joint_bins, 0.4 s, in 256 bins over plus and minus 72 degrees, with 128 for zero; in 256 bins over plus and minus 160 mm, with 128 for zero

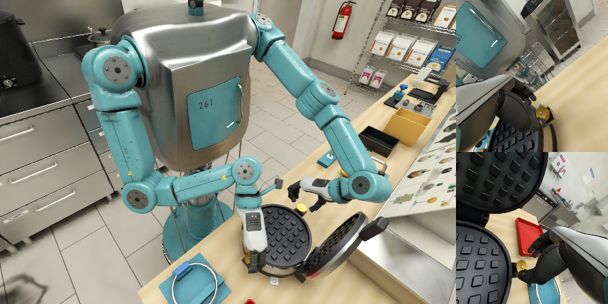R joints 23 11 -41 110 -21 -107 70, 447 -155 913, 6 -5 -100, 78 -62 7, 41, tips 15 19 125, 21 75 126, 4 75 126. L joints 71 0 -76 35 92 -110 -138, 445 83 912, -7 0 -100, 99 10 -7, 42, tips 15 -19 125, 21 -75 126, 4 -75 125. Torso joints 380. Base. Camera 578 -393 1495, -53 52 -67, 68 73 4

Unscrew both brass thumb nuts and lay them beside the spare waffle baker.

126 128 127 125 127 133 130 111 128 128 128 128 128 128 128 128 128 127 124 127 119 126 130 122 112 128 128 128 128 128 128 128 128 128 128 128 128 128
